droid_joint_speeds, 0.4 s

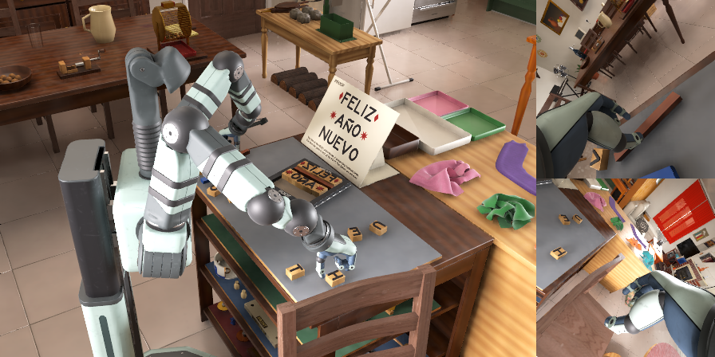R joints 170 -9 -44 119 -49 -25 -21, 435 -300 277, 0 0 -100, 97 26 0, 30, tips 12 10 105, 13 68 105, 6 36 62, -8 34 55. L joints 141 23 -37 110 31 -20 73, 271 584 62, 0 0 -100, 61 -79 0, 17, tips 13 -19 104, 12 -60 105, 5 -36 62, -9 -34 56. Torso joints 652. Base. Camera 179 -1176 1108, 11 83 -55, 99 -12 0

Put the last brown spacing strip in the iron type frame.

[0.00, 0.00, 0.00, 0.00, 0.00, 0.00, 0.00, 0.62, 0.000, 0.000, 0.000, 0.000, 0.000, 0.000, 0.000, 0.000, 0.000, 0.000, 0.000, 0.000, -0.14, 0.09, 0.07, -0.02, -0.02, 0.12, 0.07, 0.79, 0.000, 0.000, 0.000, 0.000, 0.000, 0.000, 0.000, 0.000, 0.000, 0.000, 0.000, 0.000, 0.000, 0.000, 0.000, 0.000]
